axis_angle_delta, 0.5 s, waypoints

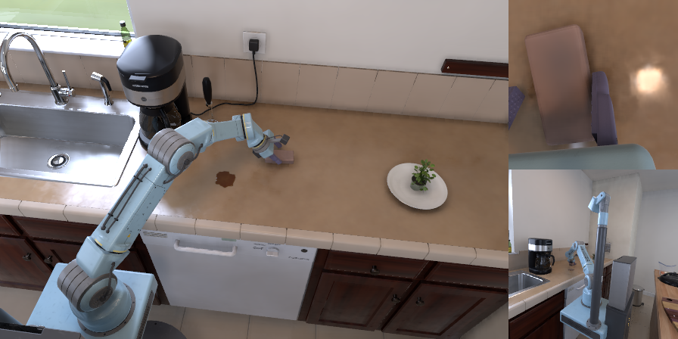R 602 -461 939, 3 -64 -77, -100 -7 2, 72. Base. Camera -308 -469 1945, 65 7 -76, 12 -99 1

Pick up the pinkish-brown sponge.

position: 0.3 -0.1 -0.7; rotation: -0.05 -0.34 0.94 0.4
base: 0.0 0.0 0.0
